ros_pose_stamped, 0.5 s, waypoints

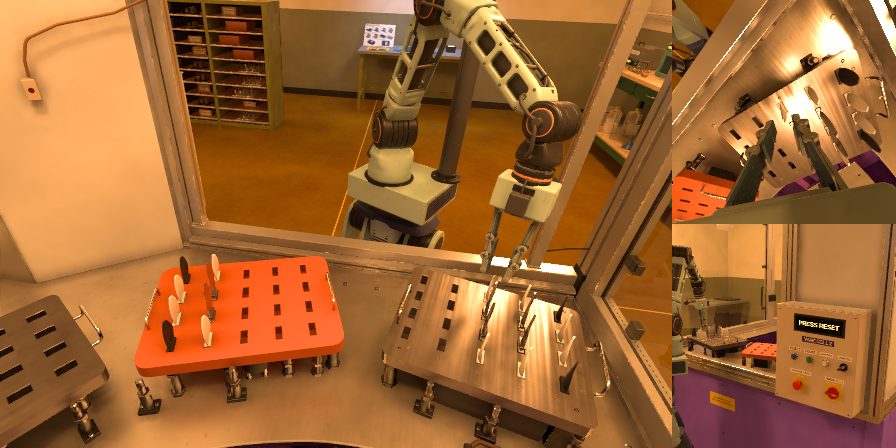R 293 416 179, 12 0 -99, -1 100 0, 30. Base. Camera 946 520 637, -66 -52 -54, -63 77 3
pose: {position: {x: 0.2934, y: 0.4159, z: 0.1793}, orientation: {x: -0.006, y: 0.998, z: -0.001, w: 0.061}}
gripper: {position: 0.0300}
base: {forward: 0.0000, left: 0.0000, turn_left: 0.000}

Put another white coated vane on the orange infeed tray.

pose: {position: {x: 0.2920, y: 0.4164, z: 0.1507}, orientation: {x: -0.007, y: 0.998, z: -0.002, w: 0.061}}
base: {forward: -0.0001, left: -0.0001, turn_left: 0.000}
